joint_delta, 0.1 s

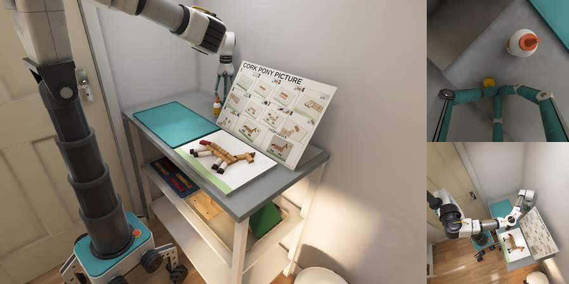R joints 63 14 -81 59 66 -79 -53, 674 -83 38, -1 0 -100, -15 99 0, 3, tips 0 -8 199, 7 4 200, -7 4 200. Torso joints 544. Base. Camera -180 -805 532, 61 57 -55, 68 -73 0

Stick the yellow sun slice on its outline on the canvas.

R495496498488495512494501t500499501i500500500m500500500 B500500500
